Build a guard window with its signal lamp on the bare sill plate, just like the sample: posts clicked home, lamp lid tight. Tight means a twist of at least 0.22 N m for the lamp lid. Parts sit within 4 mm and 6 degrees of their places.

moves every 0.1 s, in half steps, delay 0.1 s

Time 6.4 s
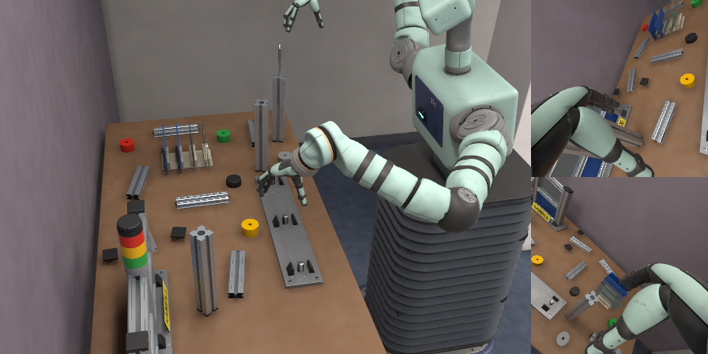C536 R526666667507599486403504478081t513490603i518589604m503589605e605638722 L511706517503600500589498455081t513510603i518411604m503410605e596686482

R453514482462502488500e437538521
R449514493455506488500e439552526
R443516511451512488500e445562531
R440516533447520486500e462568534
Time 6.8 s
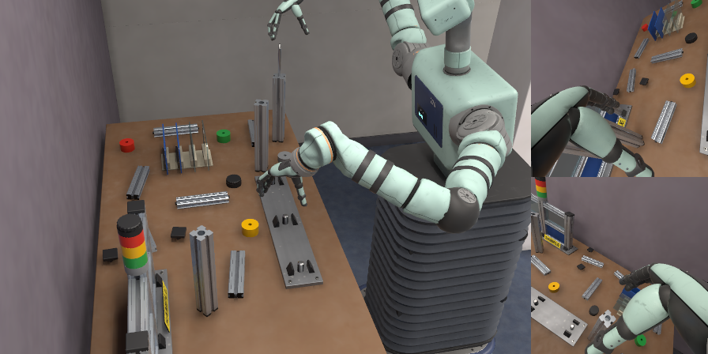C536 R515670664516588456402508480081t513490603i518589604m503589605e592648727 L511706517503600500589498455081t513510603i518411604m503410605e596686482

R440518559445528487500e476574536
R444520587446534490500
R452520614449540492500e514570534
R465522633454544491500e529558530
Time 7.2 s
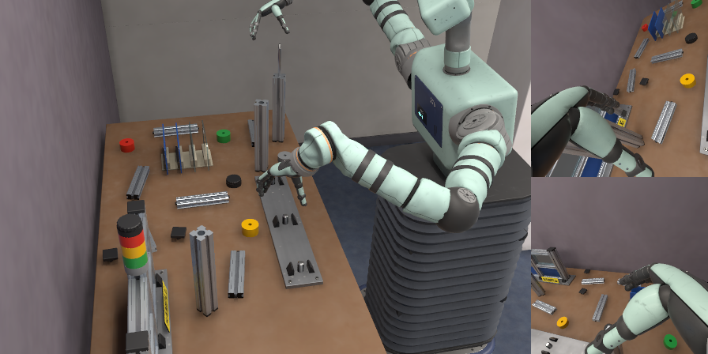C536 R501674681508561421401514500081t513490603i518589604m503589605e590665735 L511706517503600500589498455081t513510603i518411604m503410605e596686482

R479524647459548494500e543550527
R494520652467548497500e547540522
R509516647473544497500e545526517
R519512634479540498500e545518512
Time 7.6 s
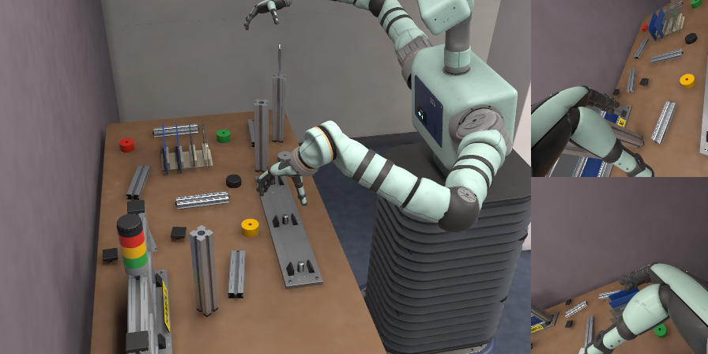C536 R497678715480538410407522530081t513490603i518589604m503589605e601674741 L511705517503600500589498455081t513510603i518411604m503410605e596686482

R524506612485536500500e542512509
R524502586489528500500e533506505
R518498555494518499500e519500502
R511496526e506500501
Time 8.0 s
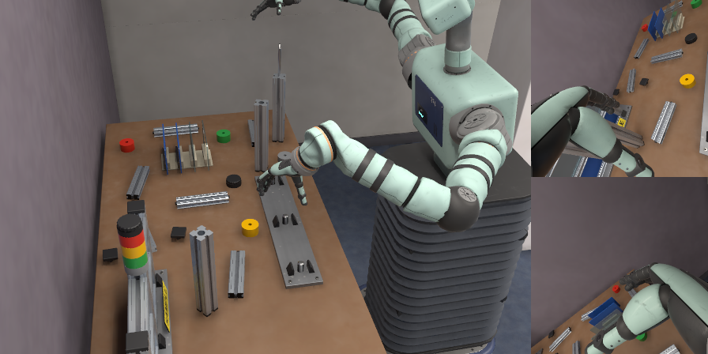C536 R501679736461529413416526547081t513490603i518589604m503589605e608676742 L511705517503600500589498455081t513510603i518411604m503410605e596686482

R504496506500502500500e503500499
hold
R503496497
hold
hold
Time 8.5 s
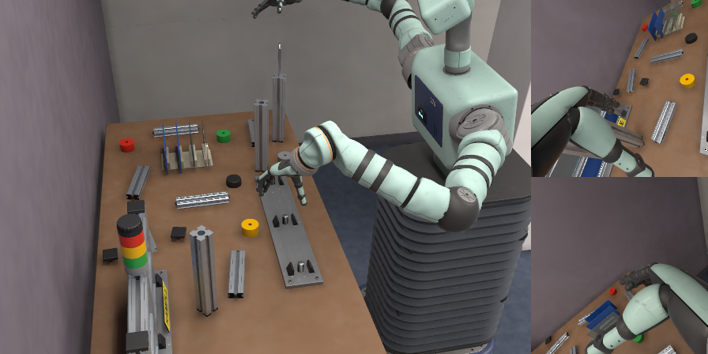C536 R501679737460529413416527548081t513490603i518589604m503589605e609676742 L511706517503600500589498455081t513510603i518411604m503410605e596686482

hold
R503494497
R504492495
hold
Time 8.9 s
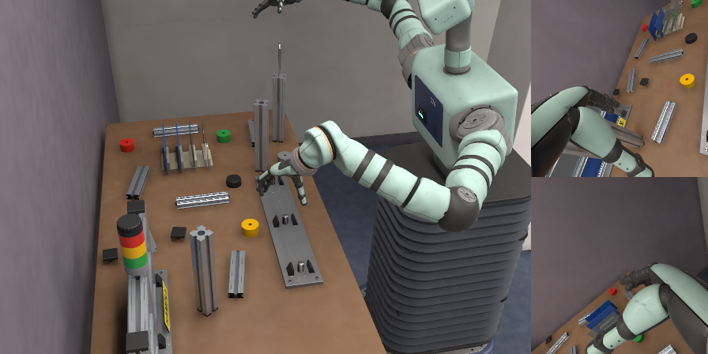C536 R501679736460529413416527548081t513490603i518589604m503589605e609676742 L511706517503600500589497455081t513510603i518411604m503410605e596686482

hold
hold
R510512498503496503500t500505501i500495501m500494500
R519532497507492505500t500510501i500490501m500489500e508532506
R524548495508488506500t500509503i500494502m500497501e510554507
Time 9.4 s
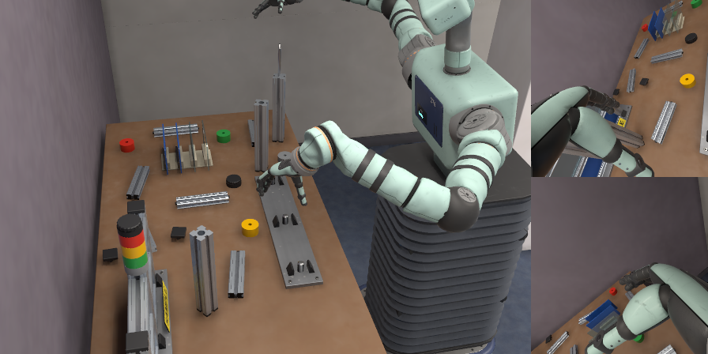C536 R503681736461530413415524546081t513492604i518586605m503587605e610679743 L511706517503600500589498455081t513510603i518411604m503410605e596686482

R528560495508484508500t500502500i500499500m500499500e511568505
R532578492509482508500t500502500i500497500m500497500e508590501 Le497498501
R532594485511480509500t500514501i500490501m500493500e505610493
R529602482512478512500t501530499i499482500m500489499e502608486
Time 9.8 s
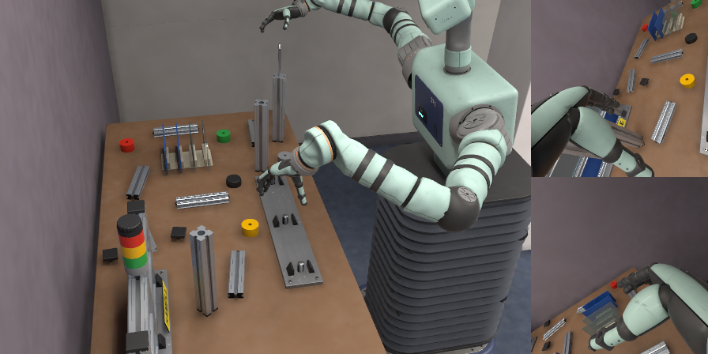C536 R509698735470534411409516537069t513498605i518579607m503581606e613699743 L511706517503600500589497455081t513510603i518411604m503410605e596686482

R526600479512478512500t500500499i500506498m500499500e502588481
R521594476511480511500
R516582477509482510500i501511497m500504500
R510566481508484508500
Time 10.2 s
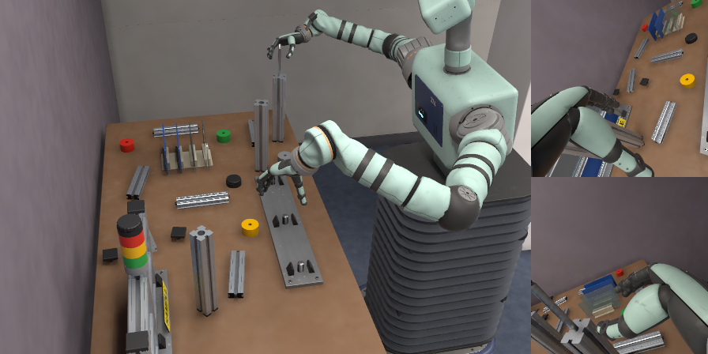C536 R514720730481539410403505523061t513505605i517579606m503578606e613717738 L511705517503600500589498455081t513510603i518411604m503410605e596686482

R504550484508488508500
R501532483
R500516480502496501500
R501504487
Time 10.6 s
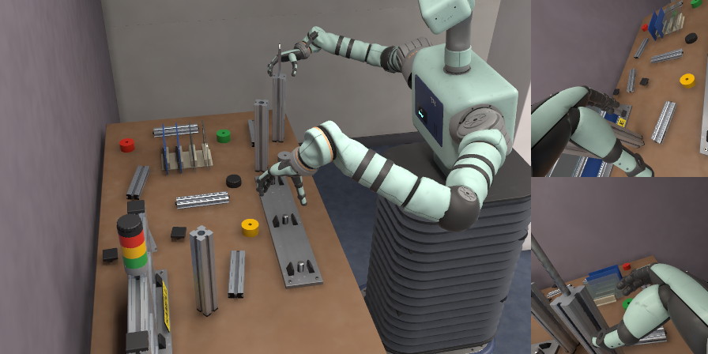C536 R514731726486542410401500516066t513501604i518579605m503579605e612722736 L511706517503600500589497455081t513510603i518411604m503410605e596686482

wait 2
R503496499
hold
R501502492
R498510480
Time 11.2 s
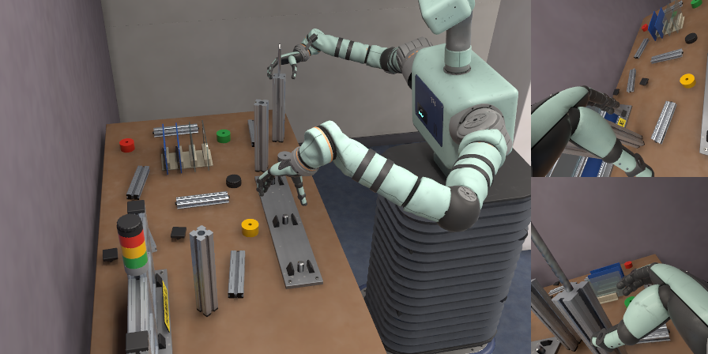C536 R514731725486542410401500515066t513501604i518579605m503579605e612723736 L511705517503600500589498455081t513510603i518411604m503410605e596686482

R496514468
R495516461
R496516459
R497514462
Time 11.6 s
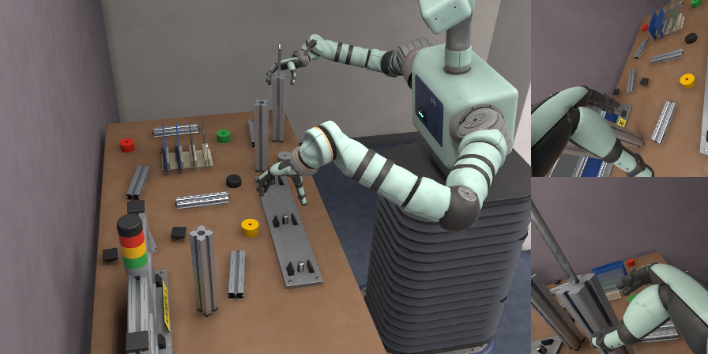C536 R513736717486542410401500515066t513501604i518579605m503579605e613726734 L511706517503600500589498455081t513510603i518411604m503410605e596686482

R498512464
R499512467
R499506478
hold
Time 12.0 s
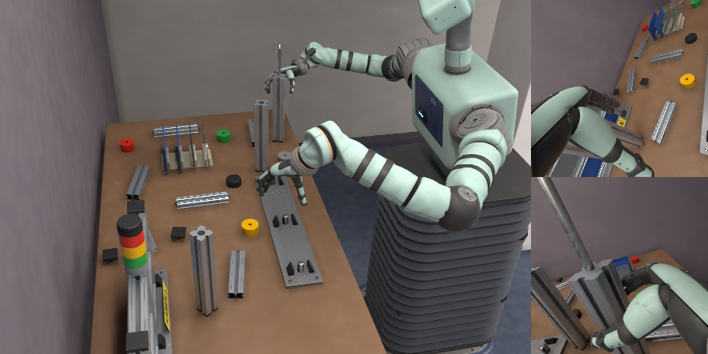C536 R512739710486542410401500515066t513501604i518579605m503579605e613729732 L511705517503600500589498455081t513510603i518411604m503410605e596686482

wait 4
R502498501
hold
hold
hold
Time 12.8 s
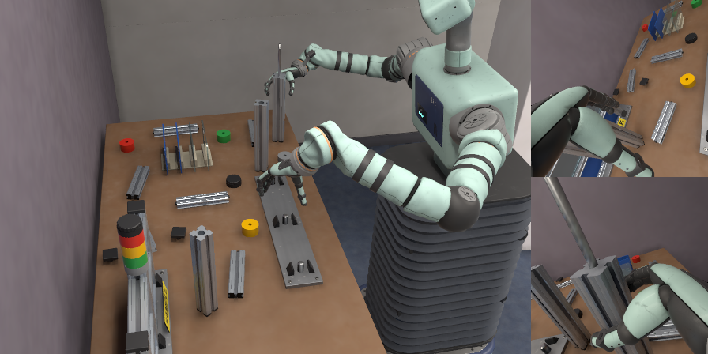C536 R512739710486542410401500515066t513501604i518579605m503579605e613729732 L511705517503600500589498455081t513510603i518411604m503410605e596686482

Rt502515500i500487500m500488500
Rt503527501i501485502m500486502
Rt502524501i502487502m499487502
Rt502522499i501489501m499487500
Rt502524496i500486500m500486499
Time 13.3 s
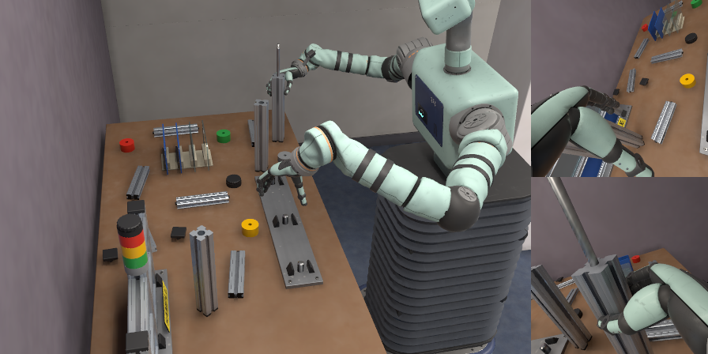C536 R512739710486542410401500515035t515519606i520568607m503566607e613729732 L511705517503600500589498455081t513510603i518411604m503410605e596686482

Rt502530492i499485499m500484497
Rt501530492m501483496
Rt500531491m501482494
Rt498531491
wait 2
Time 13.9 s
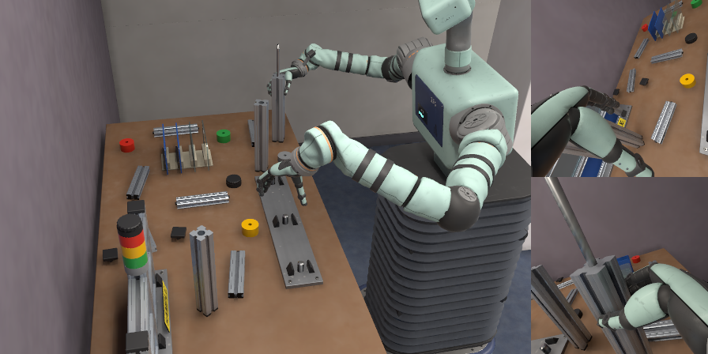C536 R512739710486542410401500515033t515520607i520567608m503564608e613729732 L511705517503600500589498455081t513510603i518411604m503410605e596686482

R501478498
R502460496
R503450488501498503500
R506446475499496502500t504530491
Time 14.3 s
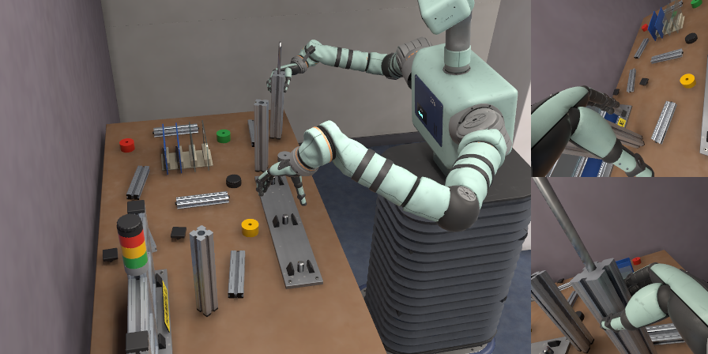C536 R512733709487543411401500515032t509521607i519566608m503564608e613725734 L510706517503600500589497455081t513510603i518411604m503410605e596686482

R506446450500494500500
R504454428500492500500t507530491
R506462414500490500500
R506468405499490502500
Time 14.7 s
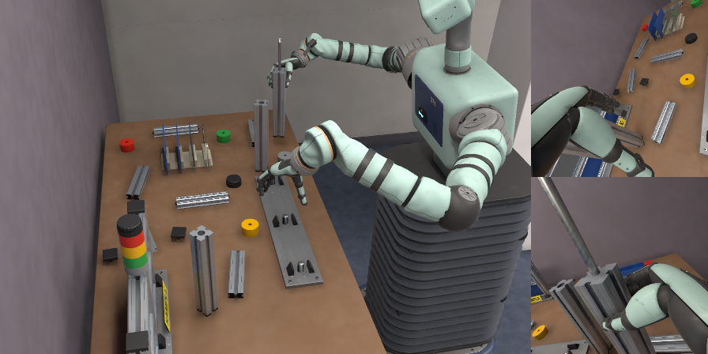C536 R513724694492543410400500509032t509521607i520566608m503564608e612720737 L511705517503600500589497455081t513510603i518411604m503410605e596686482

R507474401499490502500t507531491
R508476399500490500500
R508480399500490500500
R507484401499490502500
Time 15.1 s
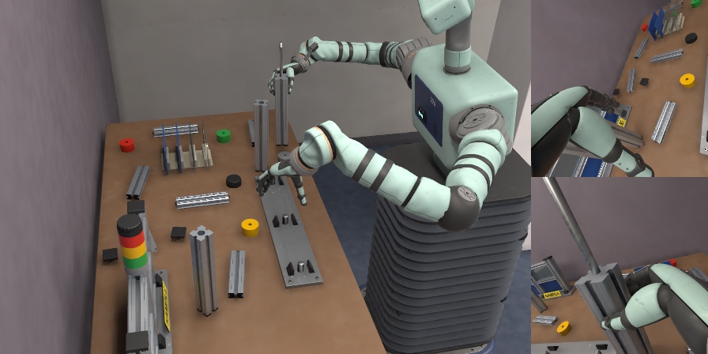C536 R514720672499543410400500501032t511521607i520567608m503564608e606716738 L511705517503600500589497455081t513510603i518411604m503410605e596686482

R505486402499490502500
R505488400500490500500
R506490398500490500500
R506490398500492500500
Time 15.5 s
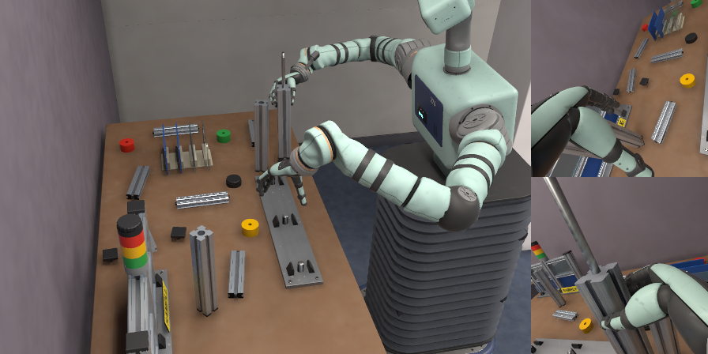C536 R516719650506543410400500493032t511521607i519567608m503564608e593710738 L511706517503600500589497455081t513510603i518411604m503410605e596686482

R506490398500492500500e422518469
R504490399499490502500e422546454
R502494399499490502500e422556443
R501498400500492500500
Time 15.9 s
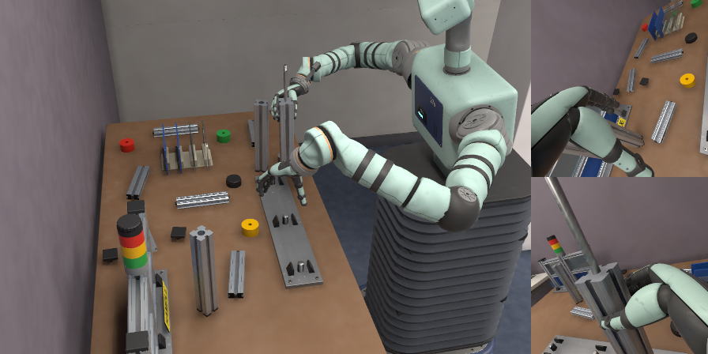C536 R516718627513543410401500486032t511521607i519567608m503564608e577718728 L511706517503600500589497455081t513510603i518411604m503410605e596686482

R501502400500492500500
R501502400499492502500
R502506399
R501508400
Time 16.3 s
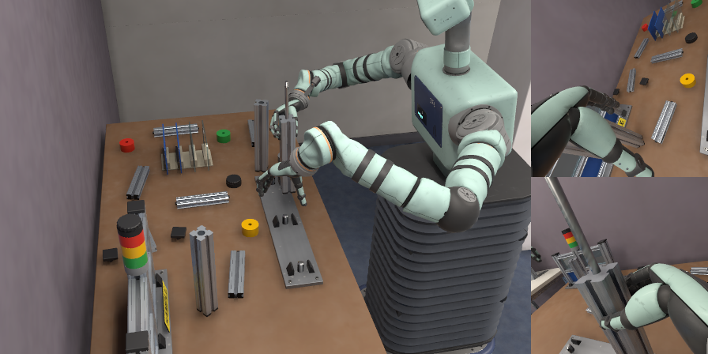C536 R516721605517542411402500481032t511521607i519567608m503564608e563729711 L511706517503600500589497455081t513510603i518411604m503410605e596686482

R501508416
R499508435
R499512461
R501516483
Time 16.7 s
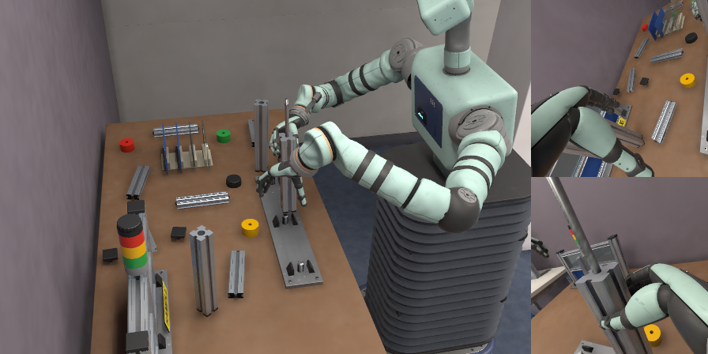C536 R516724590517542411402500481032t511521607i519567608m503564608e558736697 L511706516503600500589498455081t513510603i518411604m503410605e596686482

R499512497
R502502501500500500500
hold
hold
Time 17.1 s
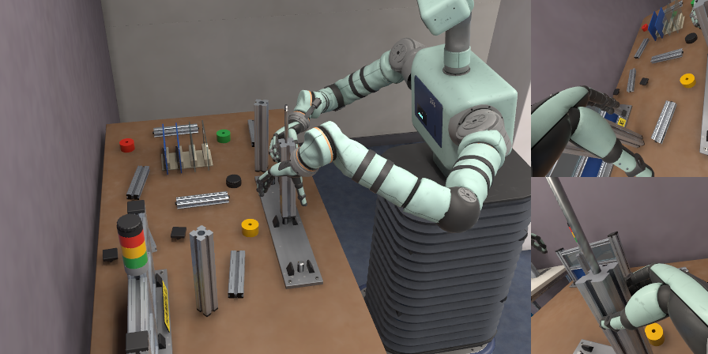C536 R516726589517542411402500481032t511521607i519567608m503564608e559737696 L511706517503600500589498455081t513510603i518411604m503410605e596686482

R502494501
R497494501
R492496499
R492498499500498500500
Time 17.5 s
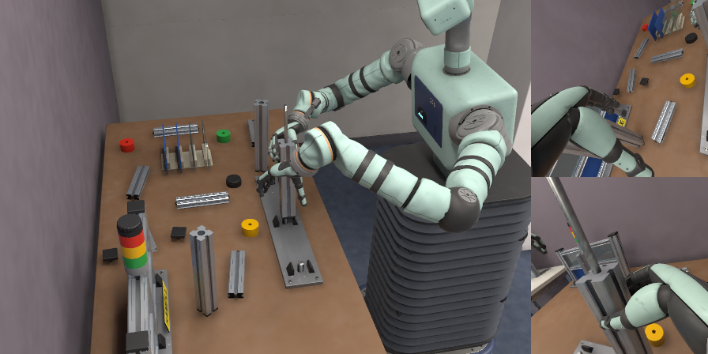C536 R515726589517542411402500481032t511521607i519567608m503564608e558736695 L511706517503600500589498455081t513510603i518411604m503410605e596686482

R494498499
R496500500
R500504500
R505506504
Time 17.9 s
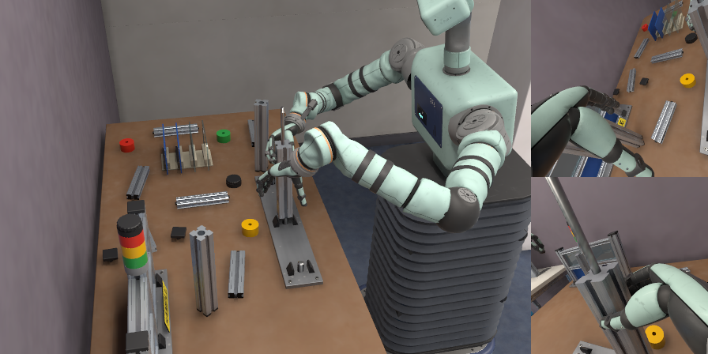C536 R514727588518542411402500480032t512521607i519567608m503564608e558736695 L511706517503600500589498455081t513510603i518411604m503410605e596686482

R507506505499500502500
R508504508497500503500
R508504508497500503500
R506504507498500504500
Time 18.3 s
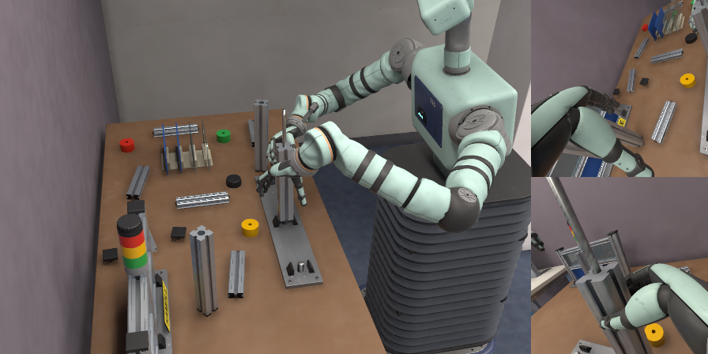C536 R515729589517541411402498480032t512521607i519567608m503564608e560738696 L511706517503600500589498455081t513510603i518411604m503410605e596686482

R508504506497500503500
R508504506497500503500
R507506505
R503506503
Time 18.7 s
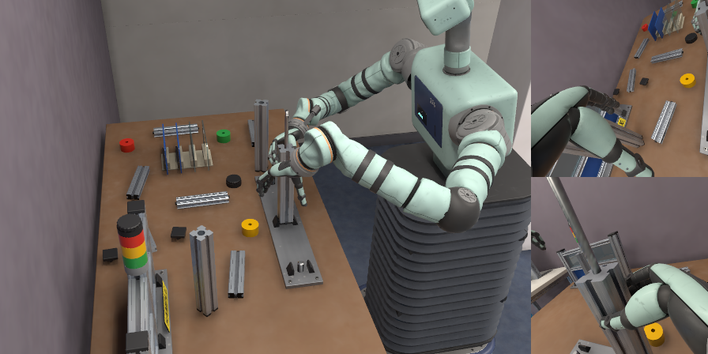C536 R516732590517540410402496480032t512521607i519567608m503564608e563740697 L511706517503600500589498455081t513510603i518411604m503410605e596686482

R501506503
R502506501
R502506501
R503506503
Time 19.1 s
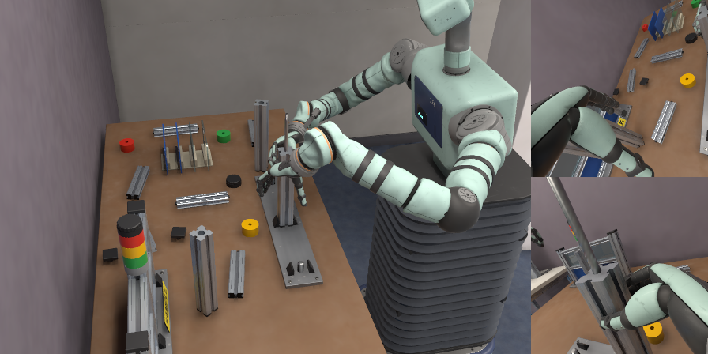C536 R515734590517540410402496480032t512521607i520567608m503564608e564741697 L511706517503600500589498455081t513510603i518411604m503410605e596686482

R503510503
R502512501
R500516500
R500520500
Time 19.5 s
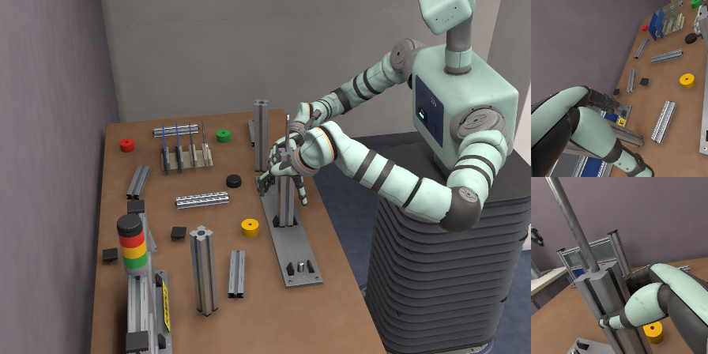C536 R516734590516539409402494480032t514521607i521567608m505564608e564741697 L511705517503600500589498455081t513510603i518411604m503410605e596686482

hold
R500496500501500498500
hold
hold
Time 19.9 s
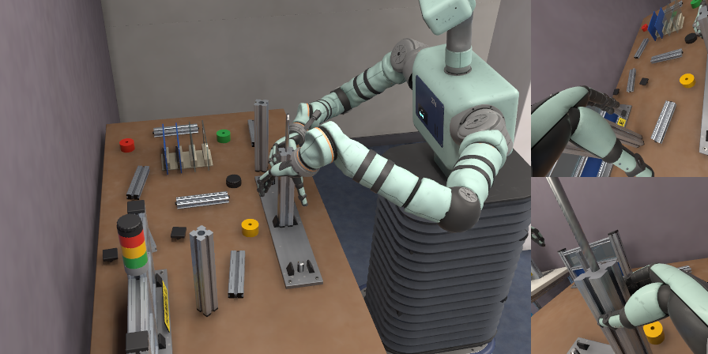C536 R516734590517539410402494479032t514521607i520567608m504564608e564741698 L511706517503600500589498455081t513510603i518411604m503410605e596686482

hold
hold
hold
R500498500503502499500t498499499i501508500m500512500
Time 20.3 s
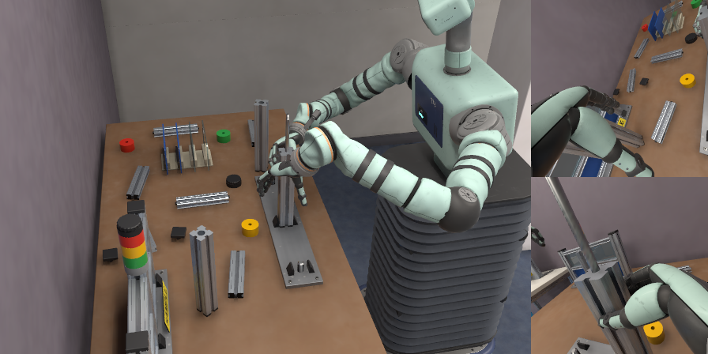C536 R516734590517539410402495479032t514521607i520567608m504564608e564741697 L511706517503600500589498455081t513510603i518411604m503410605e596686482

Rt495477497i501513499m500516500
Rt496472496i501517498m500517500
R500500500t497470494i500508499m500513499
Rt498488497i498499499m500501498
